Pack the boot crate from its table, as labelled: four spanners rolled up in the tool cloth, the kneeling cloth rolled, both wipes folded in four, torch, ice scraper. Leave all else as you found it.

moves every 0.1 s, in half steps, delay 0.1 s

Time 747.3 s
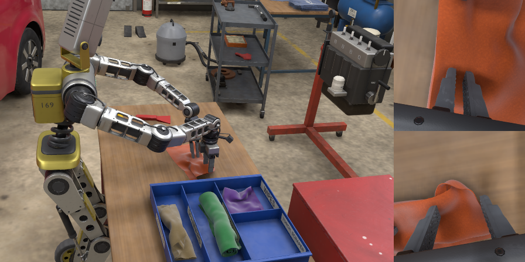C529 R531775661503600500529500404056e479712610 L518781689516595474404510475012e452706742

R509494502502472497490
R512492501502466497500
R510492503502466497495
R510490503504466495500
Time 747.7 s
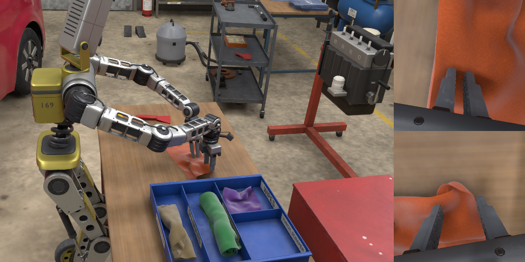C529 R532774661504600502544500410046e479711609 L518781689516595474404510475012e452706742

R510492503504466495495
R510492503502466497500
R510492503502468497494
R510490503502466497500
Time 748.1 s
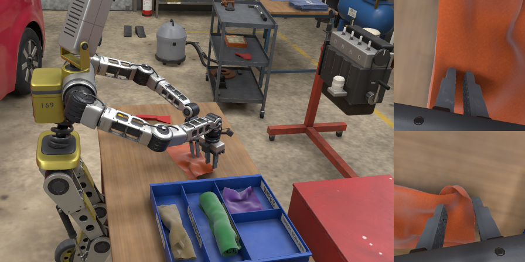C529 R534772661506600506565500424036e479710609 L518781689516595474404510475012e452706742

R509492502502468497500
R506496502502480497500
hold
hold
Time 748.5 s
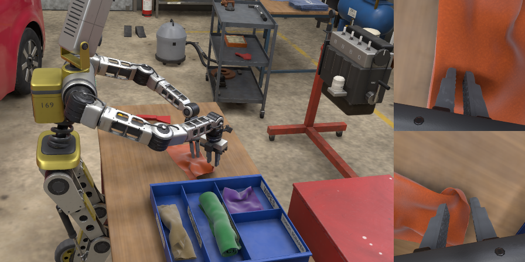C529 R536770662507599509580499440030e479709608 L518781689516595473404510475012e452706742

hold
R504506505499486502497
R508512509497472500494
R512514511497466498500
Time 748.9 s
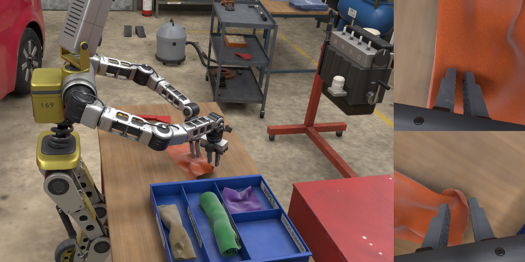C529 R536771663506599509584500445024e479709609 L518781689517595474404510475012e452706742

R510516510498466499497
R511516508498466499500
R510516507498470499500
R506518505498480499500
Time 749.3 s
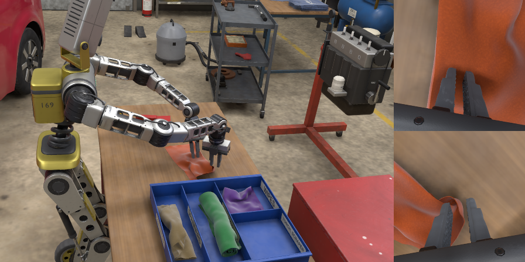C529 R539774664505599509595498468021e479709615 L518781689516595474404510475012e452706742

R504524501
R501526498
R500524500
R502514501
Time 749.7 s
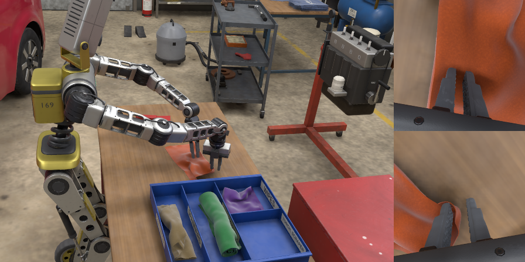C529 R539779665505600509596498474021e478710619 L518781689516595474404510475012e452706742

hold
hold
hold
R497502500500500500494
R494502501500500500489
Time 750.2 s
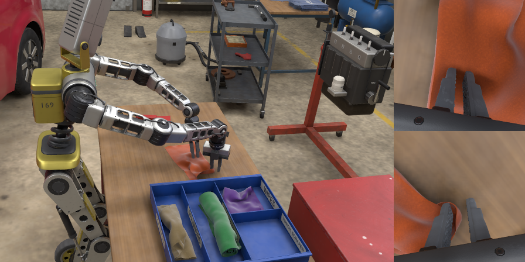C529 R539780665505599509596497473021e478711620 L518781689516595474404510475012e452706742

R494502501
R494502501
hold
R496502502500500500491
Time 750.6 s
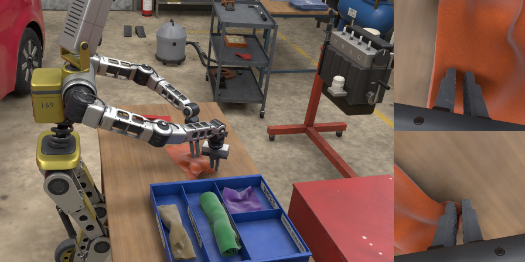C529 R538780665505599509596497473009e478712619 L518781689516595473404510475012e452706742

R496500502
R496502502
R498502499
hold
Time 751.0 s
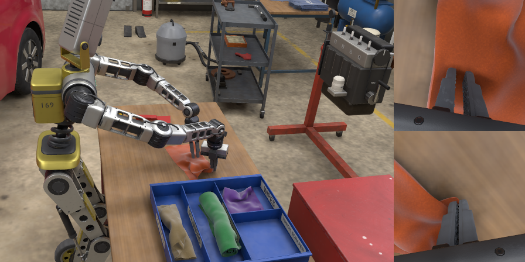C529 R537780665505599509596497473002e478712618 L518781689516595474404510475012e452706742

hold
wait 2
R501498498505510504500e505494494
R502494494510522507500
R503492492512528507500
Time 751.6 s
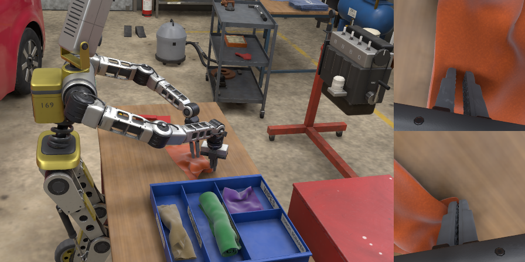C529 R537780665505599510596498471002e478712617 L518781689517595473404510475012e452706742

R503494492512528507500 L500504500
R505496494512526507500
R505494494512526507500
R503492492512528507500 L498506499
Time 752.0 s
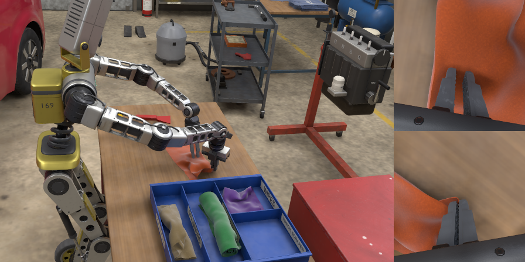C529 R538779664503598518588506453002e479712613 L518781689516595474404510475012e452706742

R503492492512528507500
R503494492513526509500
R502494494512526511500
R502494491512526511500
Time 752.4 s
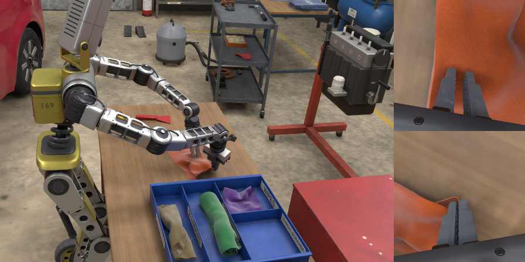C529 R538777662502596527576516437002e478713608 L518781689516595474404510475012e452706742

R500492493511524513500
R500492493512524514500
R502492494512526514500
R503494492512526514500
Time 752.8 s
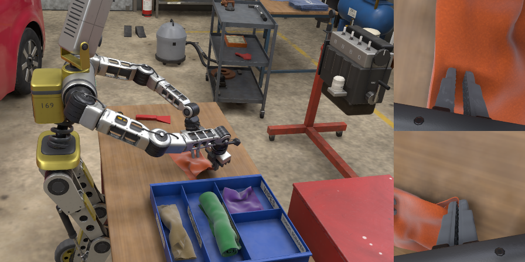C529 R538775661499594535562528426002e478714605 L518781689516595473404510475012e452706742

R503492492512524514500
R502492491512524514500
R500492493513526512500
R502492494512526511500
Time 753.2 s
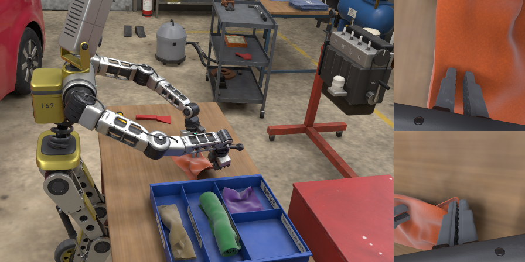C529 R539773659497590543544540420002e477715602 L518781689516595473404510475012e452706742

R502494494511522513500
R502496497507514508500
hold
R500500500
